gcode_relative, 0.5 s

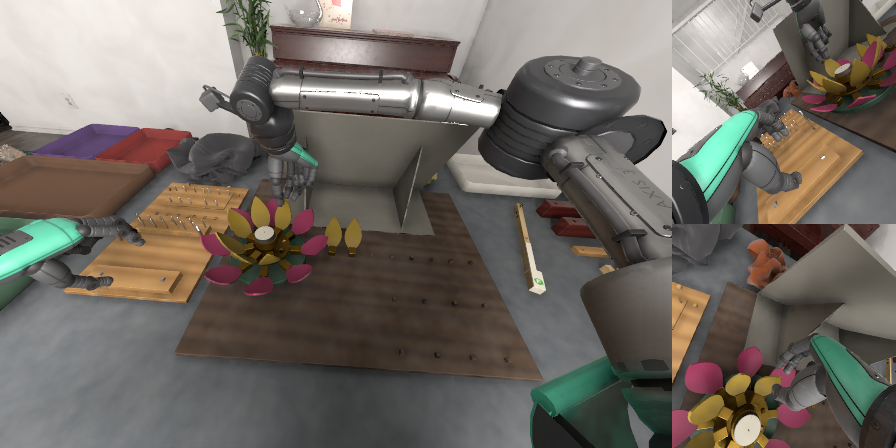R 561 -54 123, -18 17 -97, 73 -64 -25, 22, tips 15 28 124, 24 65 126, 6 66 125, -10 40 66, -21 39 60. L 490 239 95, 33 -26 -91, -71 57 -42, 58, tips 15 -10 124, 24 -84 125, 6 -83 126, -10 -41 66, -21 -39 60. Base. Camera 173 -27 426, 66 -25 -71, -29 -95 6

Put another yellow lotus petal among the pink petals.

T1 G91 G1 X1.2 Y-2.0 Z12.3 A-1.0 B-1.1 C0.0 S21.7
T2 G91 G1 X0.0 Y0.0 Z0.0 A0.0 B0.0 C0.0 S58.8
